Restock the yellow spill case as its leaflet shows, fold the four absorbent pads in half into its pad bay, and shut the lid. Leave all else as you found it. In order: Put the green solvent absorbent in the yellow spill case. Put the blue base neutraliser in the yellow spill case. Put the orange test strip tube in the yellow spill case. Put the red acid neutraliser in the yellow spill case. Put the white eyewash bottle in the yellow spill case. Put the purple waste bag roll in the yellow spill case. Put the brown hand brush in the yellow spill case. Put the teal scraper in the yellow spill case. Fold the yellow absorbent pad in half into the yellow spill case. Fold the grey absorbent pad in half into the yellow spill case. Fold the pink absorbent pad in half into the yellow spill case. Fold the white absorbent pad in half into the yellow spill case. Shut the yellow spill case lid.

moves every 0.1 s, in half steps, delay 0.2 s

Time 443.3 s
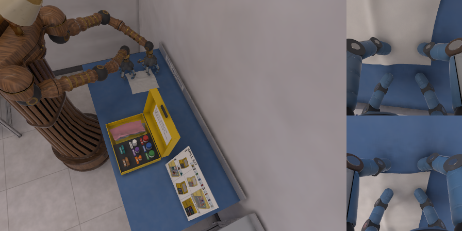C560 R439887571502599487540511591070t500454679i546500679m500543678r454500679e408783485 L494887591510599490408513538072t500546679i546500679m500454679r454500679e393777624

R496480494500496500500m502506502e506486502 L496478500500498500500t500499499
R501480480500488500500m499499500 L496482504500490500500t500497499
R508484466500480500500m496493498 L495488510500480500500t500497499
R513492461500474502500m496492498 L493490512500474500500e494496504
R517492461500472502500m497494498 L489490511500472500500
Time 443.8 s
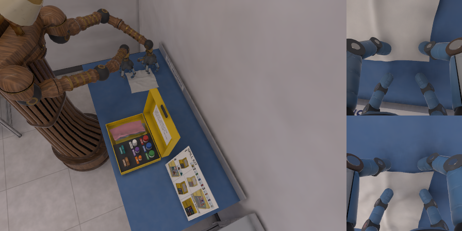C560 R439884570502599487536511593081t500454679i546500679m504555681r454500679e412780482 L493883593510599491407513535074t500548680i546500679m500454679r454500679e392776626

R517490459500470500500 L485490513500470500500
R519490457500470500500 L483492513500470500500
R523492455500468500500m500499500 L481492511500468500500
R527492456498466500500 L479492511500466500500
R531492460498466502500e520490471 L477492511500466500500e484500507
